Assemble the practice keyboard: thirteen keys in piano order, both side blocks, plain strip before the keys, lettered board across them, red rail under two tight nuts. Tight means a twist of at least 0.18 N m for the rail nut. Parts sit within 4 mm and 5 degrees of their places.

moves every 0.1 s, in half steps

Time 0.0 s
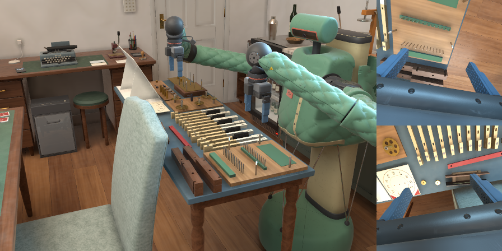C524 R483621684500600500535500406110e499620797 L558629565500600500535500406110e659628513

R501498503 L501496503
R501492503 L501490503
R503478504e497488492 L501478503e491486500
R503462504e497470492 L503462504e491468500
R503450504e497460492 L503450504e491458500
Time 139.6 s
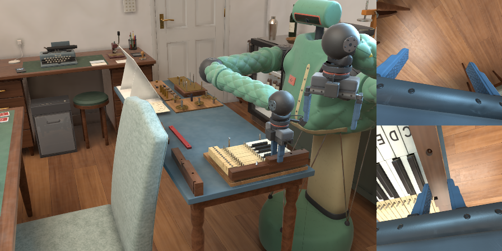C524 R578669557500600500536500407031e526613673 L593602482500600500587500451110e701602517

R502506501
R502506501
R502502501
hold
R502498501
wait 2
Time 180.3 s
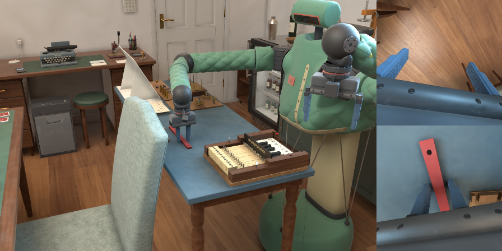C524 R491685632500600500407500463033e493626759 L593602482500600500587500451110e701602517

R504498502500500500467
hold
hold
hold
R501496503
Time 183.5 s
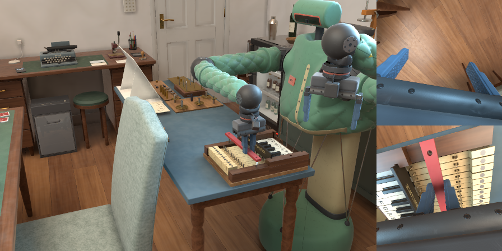C524 R553664564503600501407503464019e516615685 L593602482500600500587500451110e701602517

hold
hold
hold
hold
R501498503
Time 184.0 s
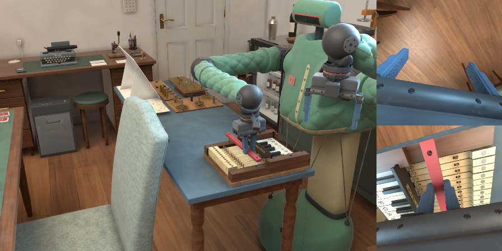C524 R553665564503600501407503464019e516615685 L593602482500600500587500451110e701602517

R502502501
R502506501
R501506503
R501506503501500498500
R501506503502500496500
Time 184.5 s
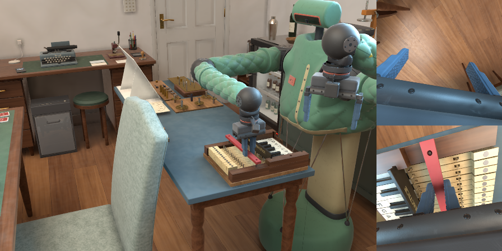C524 R553667564504600502407504464019e516616685 L593602482500600500587500451110e701602517

hold
hold
hold
R501498503
R501502503500500496500
R501506503
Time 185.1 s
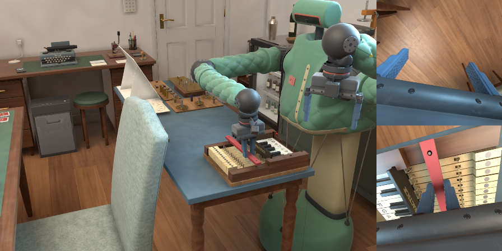C524 R553668564507600502407507465019e516617685 L593602482500600500587500451110e701602517

R499506502
R501506503499500502500
R501506503497500505500
R501506503495500509500
R501506503497500510500
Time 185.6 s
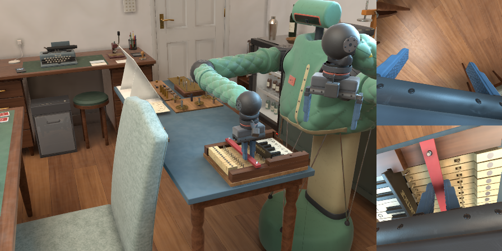C524 R553671564502600500407502465019e516618685 L593602482500600500587500451110e701602517

R501504503499500506500
hold
hold
R503498504499500502514
R503498504499502502507
R501496503
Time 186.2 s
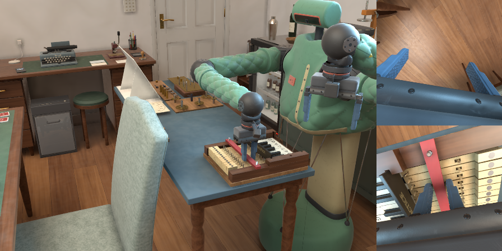C524 R554672564500600500406500465026e516617685 L593602482500600500587500451110e701602517

hold
R501494503
R501484503
R499470506500498500500
R484462523500494500500
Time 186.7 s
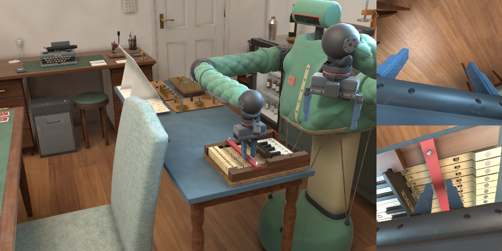C524 R553670564500600500406500465026e516616686 L593602482500600500587500451110e701602517

R465458547500488500514
R446468567498484499500
R433480578498482499500
R430492585500480500500
R432496584502478501500
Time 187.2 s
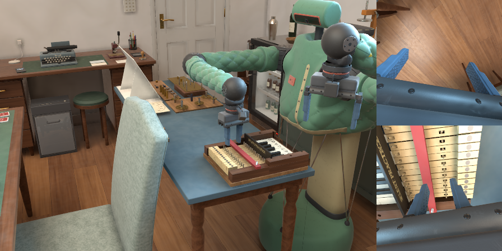C524 R538662582500600499413499451040e505613705 L592602482500600500587500451110e701602517

R433498583502478501500
R430498585500480500500
R430498585501480498500
R427496586501478498500
R431496582502480501500
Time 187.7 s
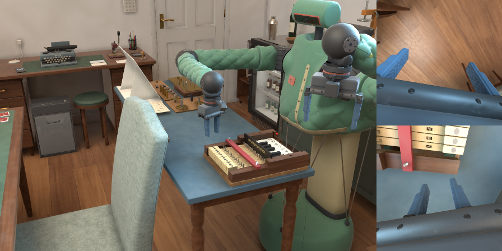C524 R521663602500600499423500436040e496615730 L593602482500600500587500451110e701602517

R433498583502480501500
R433498583500480500500
R430498585500478500500
R430496585500478500500
R430496583500480500500e495504572
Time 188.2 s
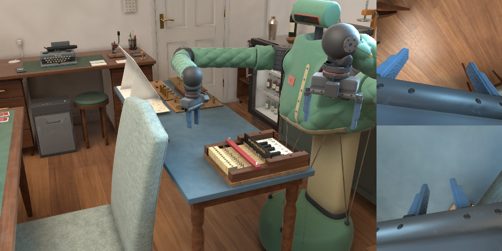C524 R500663627500600499439500420040e493616754 L593602482500600500587500451110e701602517

R430498583500480500500e498500571
R433498583502480501500e500504570
R430498585502480501500
R430496583500480500500
R430496583500480500500
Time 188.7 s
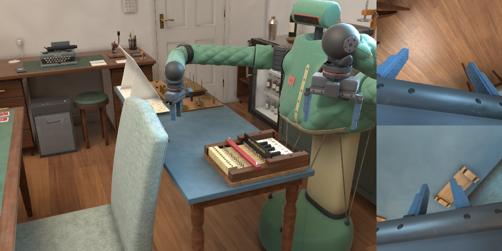C524 R483663648500600500454500411040e494616776 L593602482500600500587500451110e701602517

R430498585500478500500
R430498585499478502500
R430502583499480502500
R430510583500480500500e510506550
R436522577500480500500
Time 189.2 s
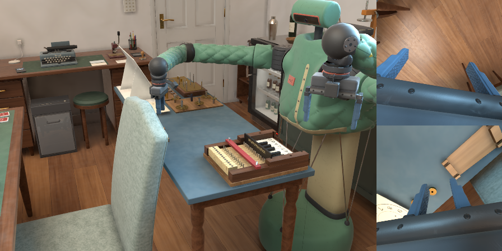C524 R462664673500600499475499403040e497618795 L593602482500600500587500451110e702602517

R449542564502484501500
R463562546502490501500
R481552524500494500500
R495536511
R501514503
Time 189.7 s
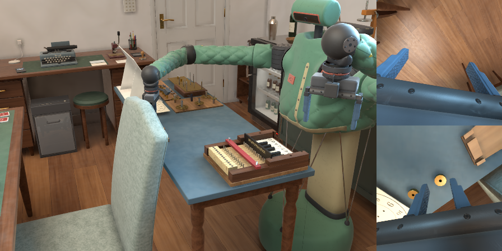C524 R453677683501600500484500401040e499624802 L592602482500600500587500451110e702602517

hold
R501496503
hold
R501500503
R500504500
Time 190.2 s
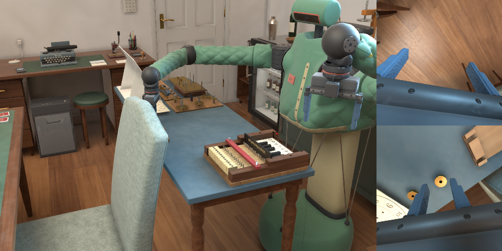C524 R453677683500600500484500401040e499624802 L593602482500600500587500451110e702602517

R498512499
R498520499
R499526502
R501524503
R501518503
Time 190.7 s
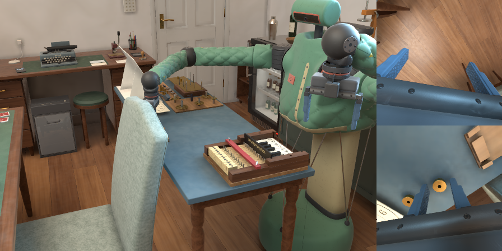C524 R453683683500600500484500401040e499627801 L593602482500600500587500451110e702602517

hold
hold
R502496501499500502460
hold
R501498503
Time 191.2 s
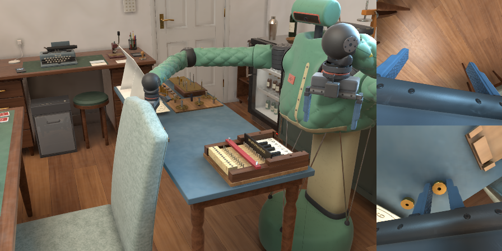C524 R453685683500600499484499401025e499627801 L593602482500600500587500451110e702602517

hold
hold
hold
R501486503
R502468501
R506440496500498500500
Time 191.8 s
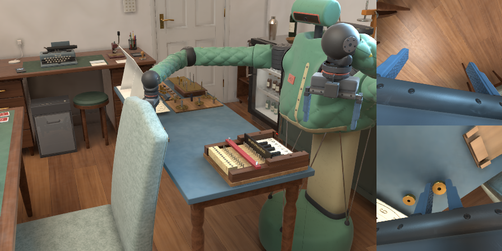C524 R453680682500600499484499401024e499626801 L592602482500600500587500451110e702602517

R513422488500494500500
R525412472500490500500
R539418459501484498500
R551436440500478500500
R561460430500476500500e484480429
